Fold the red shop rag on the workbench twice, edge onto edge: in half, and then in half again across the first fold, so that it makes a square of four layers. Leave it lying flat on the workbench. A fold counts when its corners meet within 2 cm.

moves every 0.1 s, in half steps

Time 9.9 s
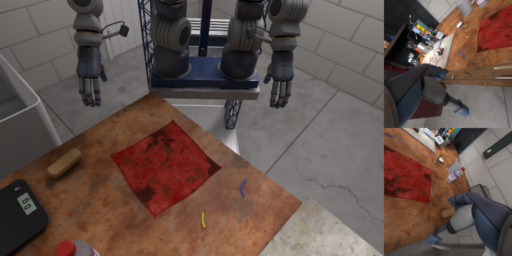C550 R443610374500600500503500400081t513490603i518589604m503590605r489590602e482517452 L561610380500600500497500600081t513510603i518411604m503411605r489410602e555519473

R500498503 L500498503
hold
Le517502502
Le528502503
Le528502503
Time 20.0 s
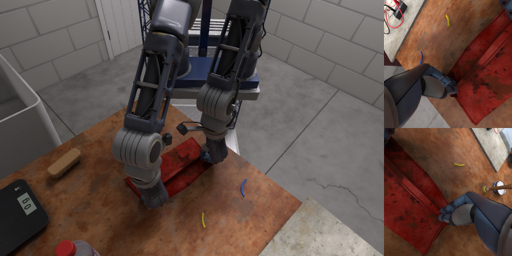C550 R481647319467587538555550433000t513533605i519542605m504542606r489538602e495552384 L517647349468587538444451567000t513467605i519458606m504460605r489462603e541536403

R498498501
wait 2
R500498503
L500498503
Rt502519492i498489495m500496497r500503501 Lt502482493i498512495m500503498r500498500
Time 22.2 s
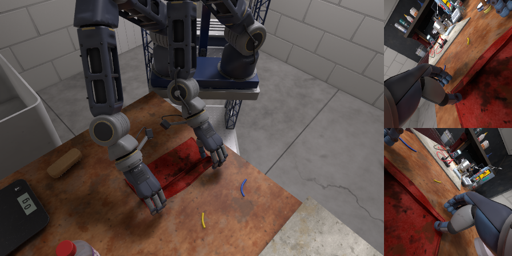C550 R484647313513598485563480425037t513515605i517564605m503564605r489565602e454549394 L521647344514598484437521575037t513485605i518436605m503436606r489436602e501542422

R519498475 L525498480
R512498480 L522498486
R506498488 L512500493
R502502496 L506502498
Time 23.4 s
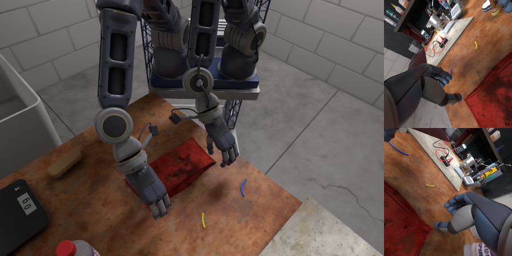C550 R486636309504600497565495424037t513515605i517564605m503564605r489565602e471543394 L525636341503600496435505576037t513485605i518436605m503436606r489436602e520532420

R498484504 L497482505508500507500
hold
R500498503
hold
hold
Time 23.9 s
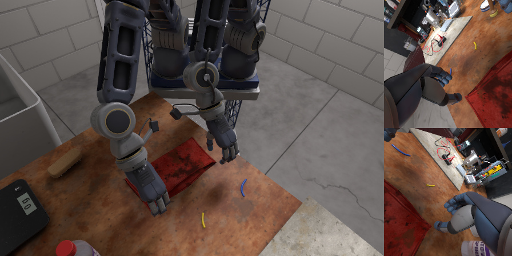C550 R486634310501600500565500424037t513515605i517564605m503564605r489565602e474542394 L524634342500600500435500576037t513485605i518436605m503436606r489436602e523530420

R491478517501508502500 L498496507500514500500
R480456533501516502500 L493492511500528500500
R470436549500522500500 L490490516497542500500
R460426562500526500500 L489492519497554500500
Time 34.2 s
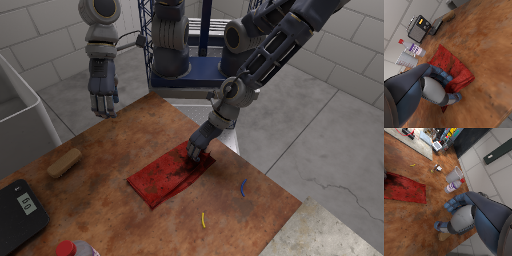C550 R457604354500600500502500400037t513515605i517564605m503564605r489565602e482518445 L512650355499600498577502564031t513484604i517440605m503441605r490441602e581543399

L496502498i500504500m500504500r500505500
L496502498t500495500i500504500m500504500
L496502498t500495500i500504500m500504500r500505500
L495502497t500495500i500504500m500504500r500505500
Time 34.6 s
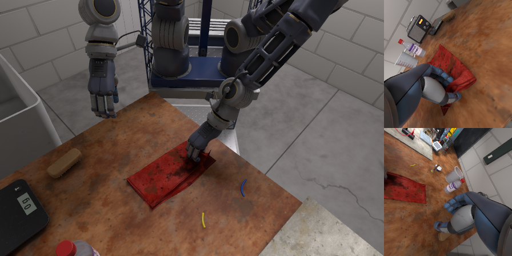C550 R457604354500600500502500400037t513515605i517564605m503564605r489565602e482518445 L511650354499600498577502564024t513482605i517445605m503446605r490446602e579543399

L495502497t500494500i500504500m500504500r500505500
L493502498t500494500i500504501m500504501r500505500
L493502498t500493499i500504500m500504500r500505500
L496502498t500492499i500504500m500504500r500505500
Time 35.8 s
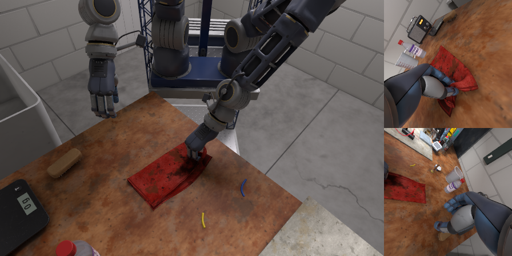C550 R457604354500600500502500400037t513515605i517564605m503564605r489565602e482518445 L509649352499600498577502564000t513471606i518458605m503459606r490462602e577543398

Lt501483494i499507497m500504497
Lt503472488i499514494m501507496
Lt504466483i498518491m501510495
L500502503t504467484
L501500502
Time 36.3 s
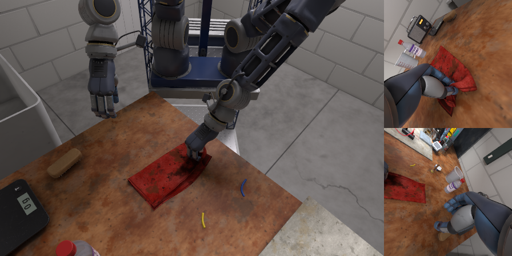C550 R457604354500600500502500400037t513515605i517564605m503564605r489565602e482518445 L509649352499600498577502564000t513470606i518458605m505459606r490462602e577543398

L500500503
L500500503
L500498503
L500494503
L498486501503500500500
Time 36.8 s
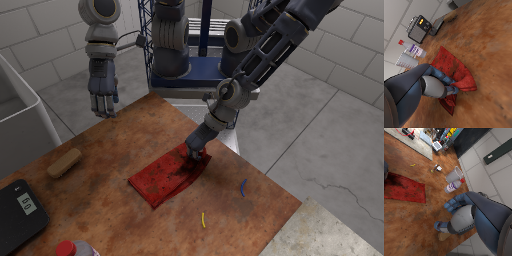C550 R457604354500600500502500400037t513515605i517564605m503564605r489565602e482518445 L509649352499600499577502564000t514469606i519457606m506459606r490462602e577543398

L496478498504500499500
L492474496
L491476495500498497500
L493482495502498496500
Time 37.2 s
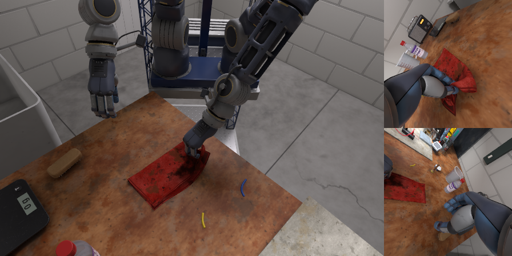C550 R457604354500600500502500400037t513515605i517564605m503564605r489565602e482518445 L508644351500600501577499564000t514469606i519457606m506459606r490462602e570537402

L496488498
hold
L500498500
hold
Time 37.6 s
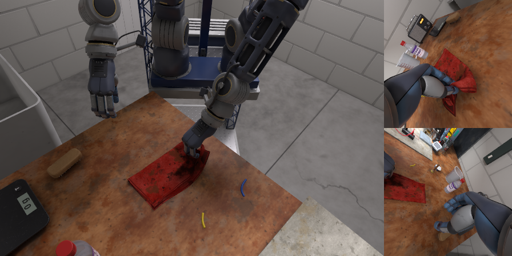C550 R457604354500600500502500400037t513515605i517564605m503564605r489565602e482518445 L507643350501600501576499564000t514469606i519457606m506459606r490462602e566535404

L500498503
hold
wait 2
L495488497502500499500
L487480490503500495500
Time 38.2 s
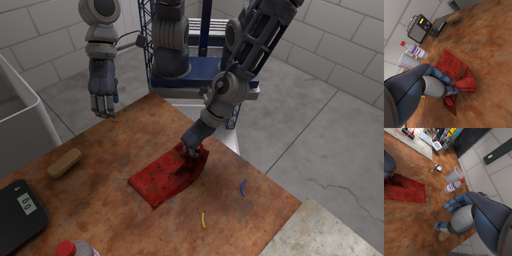C550 R457604354500600500502500400037t513515605i517564605m503564605r489565602e482518445 L507641350502600502577497564000t514469606i519457606m506459606r490462602e564534405

L475474481505500493500
L469470476507500492500e409486520
L464468470509500488500e410496515
L456472460514500482500e403512502
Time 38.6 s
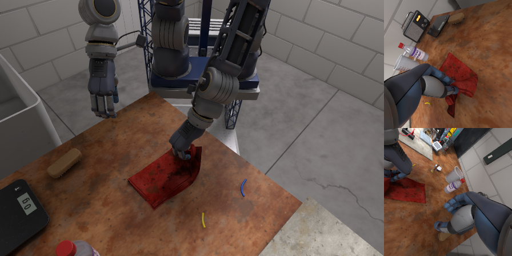C550 R457604354500600500502500400037t513515605i517564605m503564605r489565602e482518445 L499635343509599509576487564000t514469606i519458606m506459606r490462602e544531409

L449482454517498479500e395528489
L445496452518496478500e390546477
L445510452517498476500e393564470
L446522454517498476500e399580465
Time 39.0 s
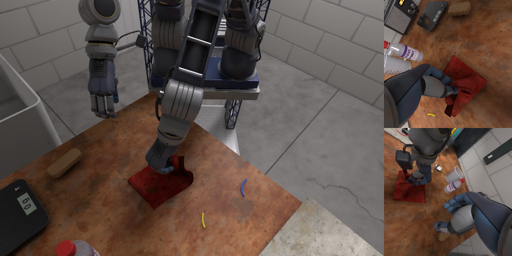C550 R457604354500600500502500400037t513515605i517564605m503564605r489565602e482518445 L488636333526594523571466561000t514469606i519458606m506459606r490462602e521541404

L450532458517498479500e409590462
L457540465513498485500e424590465
L468542472510500487500e441584470
L478534482507500492500e460566478
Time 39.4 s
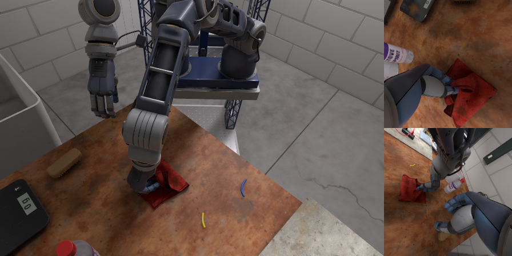C550 R457604354500600500502500400037t513515605i517564605m503564605r489565602e482518445 L480644326537587532565451558000t514469606i519458605m506459606r490462602e504560397

L487522490505500496500e476544488
L495510497
hold
hold
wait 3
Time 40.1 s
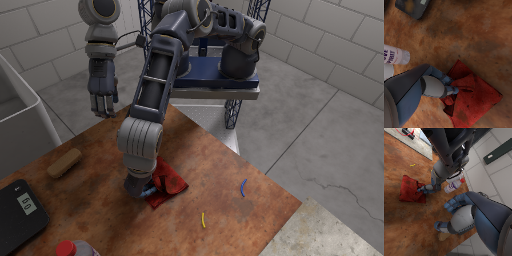C550 R457604354500600500502500400037t513515605i517564605m503564605r489565602e482518445 L478647325537586534565450557000t514469606i519458605m506459606r490462602e501566395

L501496502
hold
hold
L501498502
L501500502497498502500t502474488i498512494m498506496r499496500e493500508
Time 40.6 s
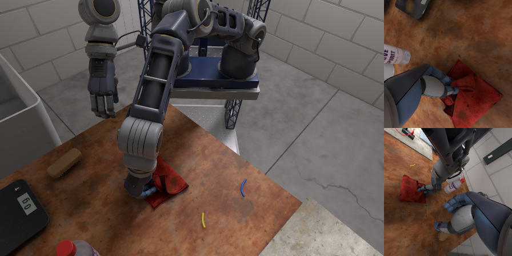C550 R457604354500600500502500400037t513515605i517564605m503564605r489565602e482518445 L478646325537587533565450557000t514469606i519458605m506459606r490462602e501566395

L502498503489498511500t500493496i499497499m498493499r499487501e495480519
L504494505479500522500t499512499i500483501m499484500r499480501
L504492505475500527500t499518500i499480500m500480501r500481501
L505494503475500527500t499521500i499480499m500484500r501489499
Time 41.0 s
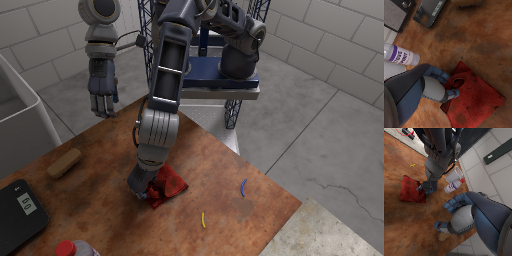C550 R457604354500600500502500400037t513515605i517564605m503564605r489565602e482518445 L478646325522596520571471564024t513479605i518442606m504443606r489442603e503558400

L505496503475500527500t500511500i499490499m500489500r501491499
L504498505475500527500i500497500
L504498505475500527500m500498500
L504498505475500527500t500499500
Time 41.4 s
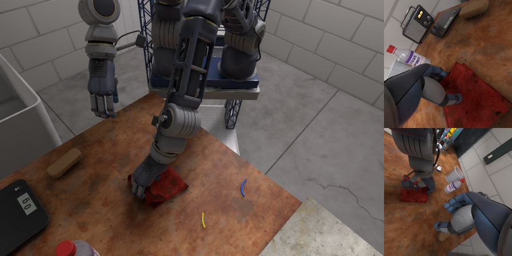C550 R457604354500600500502500400037t513515605i517564605m503564605r489565602e482518445 L478646324504600504574495567038t513486604i518435606m504436605r489436602e516548399

L504496505480500520500
L504496505487502515500
L501498504488502514500
L502500506490502513500
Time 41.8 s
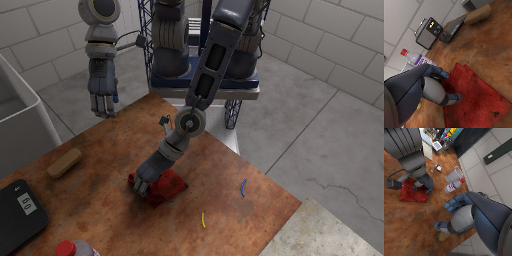C550 R457604354500600500502500400037t513515605i517564605m503564605r489565602e482518445 L479646325491599492574512566037t513485604i518436606m504436605r489436602e533546394

L501498504489500511500e492498506
L503494500489500509500
L503496500495500504500
hold
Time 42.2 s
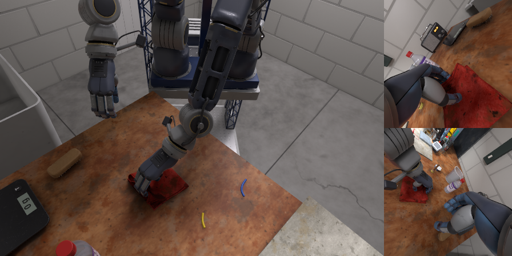C550 R457604354500600500502500400037t513515605i517564605m503564605r489565602e482518445 L479646325485598486573521565037t513485604i518436606m504436605r489436602e531545395

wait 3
L498498501
hold
hold
L500498503
hold
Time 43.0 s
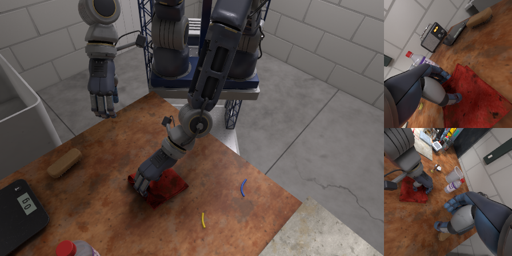C550 R457604354500600500502500400037t513515605i517564605m503564605r489565602e482518445 L479646325485598486573521565037t513485604i518436606m504436605r489436602e531545395

hold
hold
Le511502494
Le526504487
Le533506484
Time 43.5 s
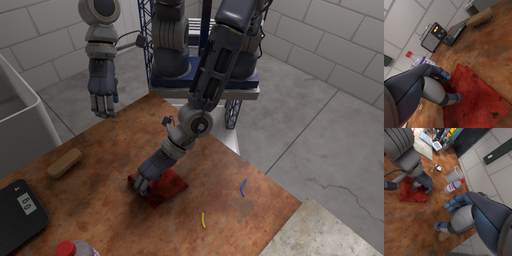C550 R457604354500600500502500400037t513515605i517564605m503564605r489565602e482518445 L479646325485598486573521565037t513485604i518436606m504436605r489436602e534545394

Le532506485
Le530506487
Le529508485
L498504501508500491500
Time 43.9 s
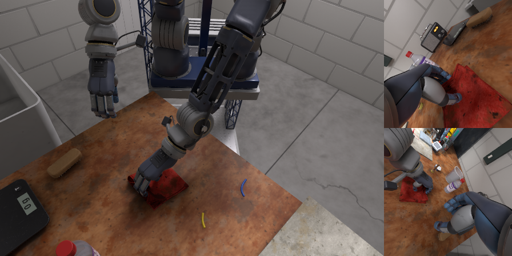C550 R457604354500600500502500400037t513515605i517564605m503564605r489565602e482518445 L479646325486598487573519565037t513485604i518436606m504436605r489436602e540547391

L498508501518500481500
L500510500523500474500
L502510499523500474500e539546462
L501508502515500483500
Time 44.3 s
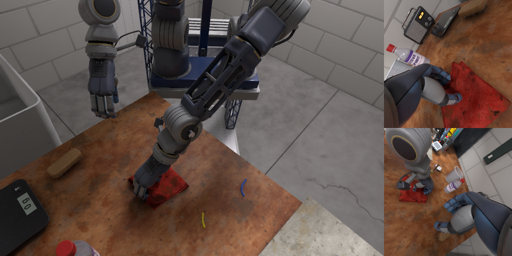C550 R457604354500600500502500400037t513515605i517564605m503564605r489565602e482518445 L479649325503600503574495567037t513485604i518436606m504436605r489436602e550555383

L499506506
R500498503
hold
L501502502
Li500500499
Lm499499500
Lt500501500r500499500
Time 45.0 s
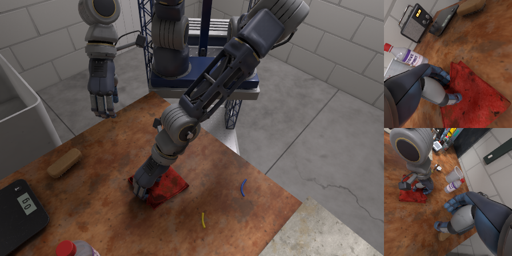C550 R457604354500600500502500400037t513515605i517564605m503564605r489565602e482518445 L479649325504600504574494567037t513485604i518436605m504436605r489436602e549556383

R501498502 L502500503500502500500t500504500i500496500m499495500r500496500
L504500505500504500500i500495500m500494500
L504500505500504500500i500495500m500494500
L505500503500506500500m500495500
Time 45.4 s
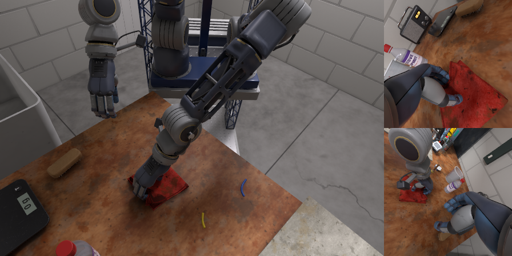C550 R457604354500600500502500400037t513515605i517564605m503564605r489565602e482518445 L479649326504600504576494565043t513488604i518433605m503433605r489432602e551556382

Li500498501
L502500503
Lm500499501
hold
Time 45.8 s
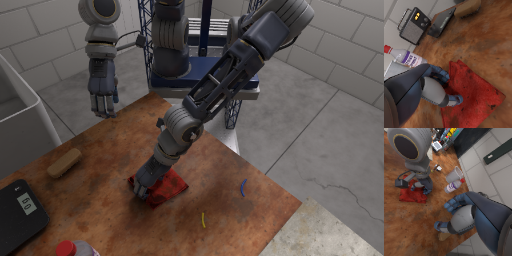C550 R457604354500600500502500400037t513515605i517564605m503564605r489565602e482518445 L480649326504600504577495563046t513489604i517430606m503430605r489432602e552556382

Lt500498500r500504500
L501502502498500501500t500492500i500504500m500501500
L501504502497500505500t501487498i500507499m500503499
L502504503497500505500t501487498i500508499m500504499
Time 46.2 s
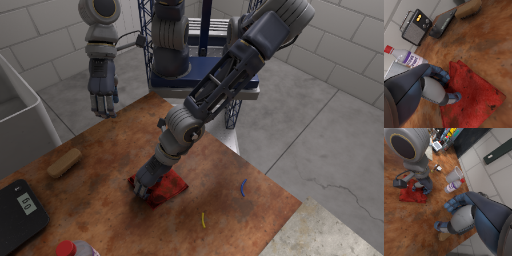C550 R457604354500600500502500400037t513515605i517564605m503564605r489565602e482518445 L480649326502600502577498563035t513481604i517434605m503432605r489435602e552556382

Lt500493499m500504500r500503500
Lt500499500i500502500m500502500r500501500
L502500503500502500500t499507501i500497500m500498500r500497500
L504500505t499514502i500493501m500495501r500493500
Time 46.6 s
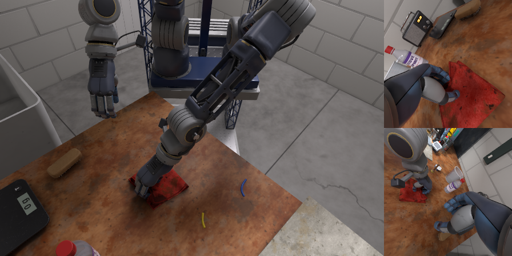C550 R457604354500600500502500400037t513515605i517564605m503564605r489565602e482518445 L480649326501600501578499563032t513479604i517436605m503433604r489435602e553556382

L505502506500502500500t499514501i500493501m500495501r500493500
L504502505t500514501i500493501m500495501
L502502503t500511500i500494500
Lt500509499r500499500
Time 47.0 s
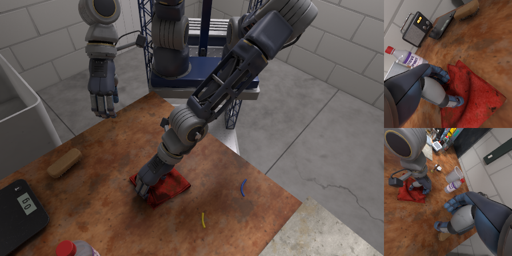C550 R457604354500600500502500400037t513515605i517564605m503564605r489565602e482518445 L481649326501600501578499562049t512492605i517431606m503430605r489429602e554556383

Li501495499m500497500
hold
Lt500494500i500502500m500501500r500506500
Lt501485500i500508500m500504500
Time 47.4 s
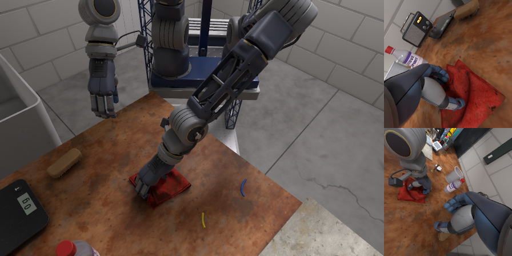C550 R457604354500600500502500400037t513515605i517564605m503564605r489565602e482518445 L481649326501600501578499562053t512495604i518428605m503429605r489431603e554556383

Lt501478499i499512500m500506500
Lt502474496i500516498m500509499r500503500
L498502501500498500500t502477495i500515498m500510499r500505500
L496500498t501487497i500511498m500509499r500508500
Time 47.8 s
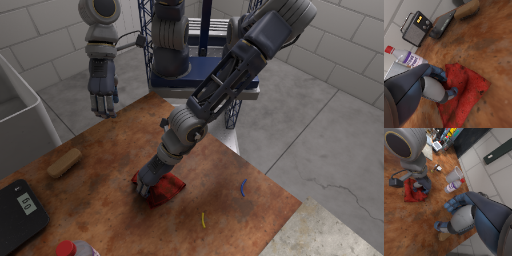C550 R457604354500600500502500400037t513515605i517564605m503564605r489565602e482518445 L481650326501600501578499563018t514471602i518443604m503438604r489436603e553556383

L493498498499496498500t500499500i500505500m500506500r500510500
Lt499505503m500504501r500509500
L497498500500498500500t499507502i500500501r500507500
Lt499506502
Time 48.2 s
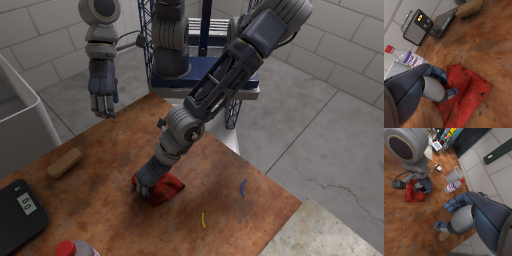C550 R457604354500600500502500400037t513515605i517564605m503564605r489565602e482518445 L480650326501600501577498564012t514471603i518447604m503445604r489446603e551555383

Lm500502501r500504499
Lt499503501i500499501
hold
Lr500502500
hold
Lt500504501i500497500m500498500r500498501
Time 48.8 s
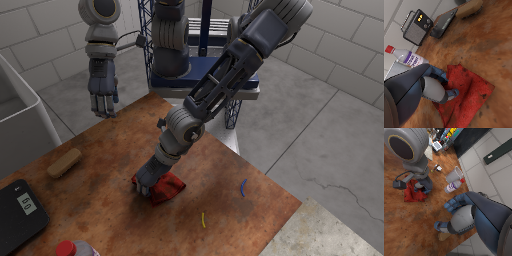C550 R457604354500600500502500400037t513515605i517564605m503564605r489565602e482518445 L480649325501600501577499564015t513474603i517447605m503447605r489451602e551555383

L497500500t500509501i500492500m500492500r500490501
L496500498t500512501i500488500m500488500r500485500
L496500498t499511500i500489500m500489500r500489499
L496500498t499510500i500491500m500491500r500491499
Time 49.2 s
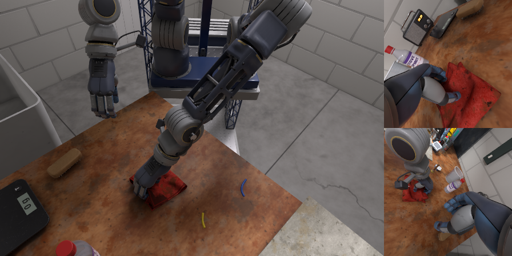C550 R457604354500600500502500400037t513515605i517564605m503564605r489565602e482518445 L479649325501600501577498564033t513483604i517437605m503437605r489439602e551556382

L496500498t500507500i500494500m500494500
L496500498t500506500
L496500498i500497501
L496500498t500500501m500497501r500502500
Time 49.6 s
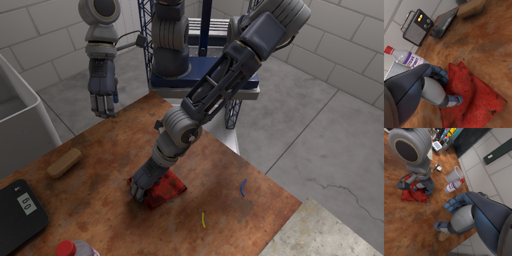C550 R457604354500600500502500400037t513515605i517564605m503564605r489565602e482518445 L478649324501600501577498564045t513490604i518432605m503432605r489434602e550557382

L496500498t500491499i500503500m500501500r500504500
Lt501482498i500509499m500504500
Lt502473494i500514498m500508499
Li500513498m500507499r500502500
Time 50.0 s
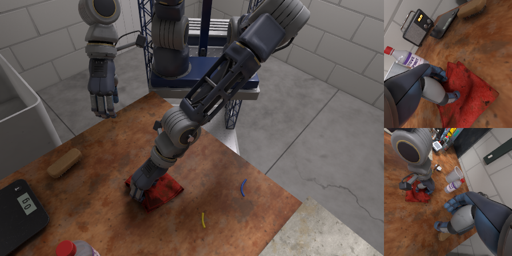C550 R457604354500600500502500400037t513515605i517564605m503564605r489565602e482518445 L477649323501600501577498564026t513475603i517439605m503435605r489438602e550557382

Lt501491498i500507499m500506499r500504500
Lt500501501i500502500m500504500r500506500
Lt499506503i500500501m500502501r500506500
Lt499507503i500499501
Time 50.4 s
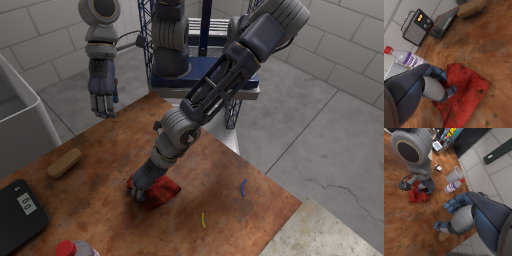C550 R457604354500600500502500400037t513515605i517564605m503564605r489565602e482518445 L477650323501600501577498564011t514467601i517445604m503441604r489442602e550557381

Lt499504502i500500501m500501501r500504500
L498500501t500504501i500498500m500500501r500501500
L497500500t500510502i500492501m500494501r500493501
L497500500t499520502i500484501m500486501r500484501
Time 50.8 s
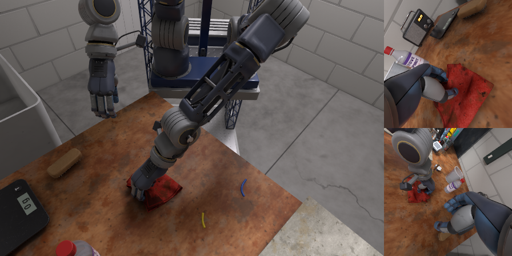C550 R457604354500600500502500400037t513515605i517564605m503564605r489565602e482518445 L477649323501600501577499564018t513473603i517444605m503442605r489444602e550557381

L496500498t499524501i500481501m500482500r500480500
L496500498t500522500i500483500m500484500
L497502500t500517498i500488499m500488499
L496500498t500511498i500492498
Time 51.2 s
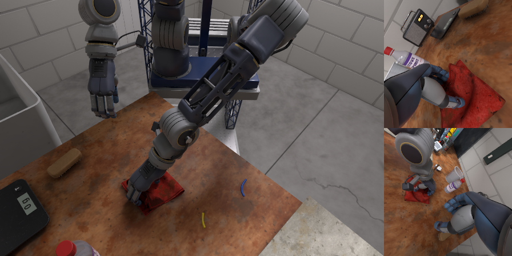C550 R457604354500600500502500400037t513515605i517564605m503564605r489565602e482518445 L476649322501600501577499564061t513497605i517424606m503424605r489425602e550558381

L496500498502500499500t500507499i500495499m500495500
L496498498503500498500t500497500i500501500m500500501r500504500
L496494498502500496500t500485501i500508501m500505500
L493488498502500496500t501476500i500514501m500508500
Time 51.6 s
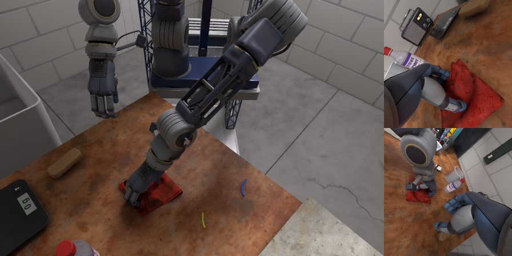C550 R457604354500600500502500400037t513515605i517564605m503564605r489565602e482518445 L475649322503600502576496564063t513498604i517422605m503422605r489427602e549559380

L492480496t500499500i500502500m500502500r500497500
L495474497498500501500t500506500
L495466497497500505500
L495466497497500505500
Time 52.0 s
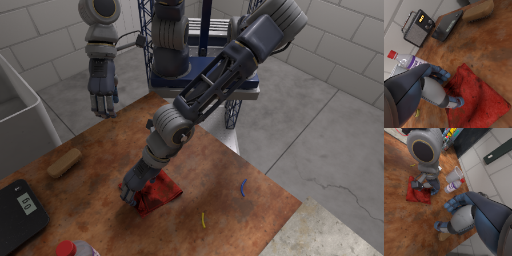C550 R457604354500600500502500400037t513515605i517564605m503564605r489565602e482518445 L474644320502600502577497564057t513495604i518425605m503425605r489425602e550559381

L498474497497500502500
L500484500497500502500
L498492501
hold
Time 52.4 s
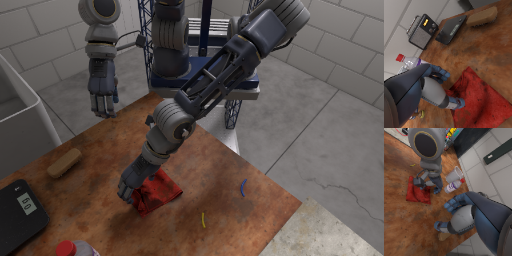C550 R457604354500600500502500400037t513515605i517564605m503564605r489565602e482518445 L473640320500600500577500564059t513496604i518425605m503425605r489425602e550557382

L501498502
hold
L506498508t500502500i500498500m500498500r500498500
L520498522498496501500
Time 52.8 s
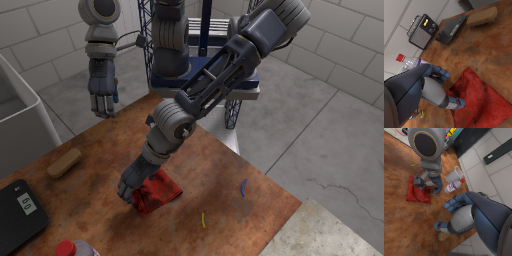C550 R457604354500600500502500400037t513515605i517564605m503564605r489565602e482518445 L474640320500600500577500564060t512497604i518424605m503424605r489424602e551557382

L533502535498494501500
L535508538498496501500
L530516532
L516520518498500501500
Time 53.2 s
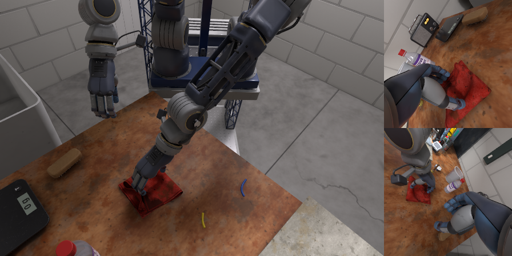C550 R457604354500600500502500400037t513515605i517564605m503564605r489565602e482518445 L481642327499600499574502567063t512498604i518423605m503423605r489423602e551549388

L502524506
L494524499
L495522497
L495516497
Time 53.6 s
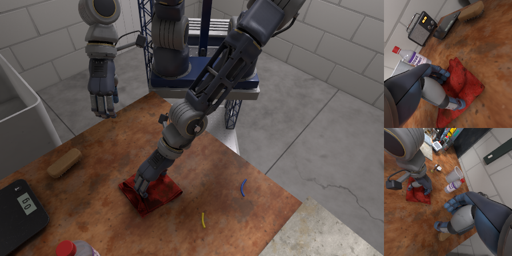C550 R457604354500600500502500400037t513515605i517564605m503564605r489565602e482518445 L480648327498600498575502567063t512498604i518423605m503423605r489423602e548550387

L497510500
hold
hold
hold
L498500501t500501500
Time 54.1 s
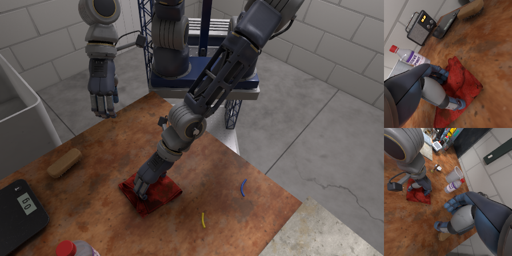C550 R457604354500600500502500400037t513515605i517564605m503564605r489565602e482518445 L480649327498600498575502567063t513498604i518423605m503423605r489423602e547551386

L497502500t500504500i500498500m500497500r500497500
L496502498501500502500t500506500i500495500m500494500r500495500
L496502498t500506500m500493500
L498502497t501507499i500495500m500492500r500495500
